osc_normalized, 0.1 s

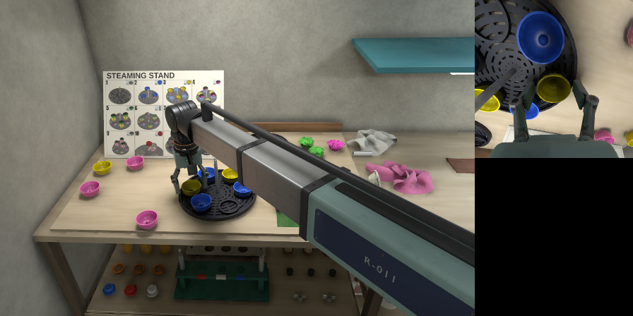R 728 -394 845, 0 0 -100, 74 67 0, 68. Base. Camera 272 268 1456, 35 -76 -55, -91 -40 -3

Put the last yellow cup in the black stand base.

[0.003, 0.001, 0.041, 0.000, 0.000, 0.007, -0.41, 0.000, 0.000, 0.000]
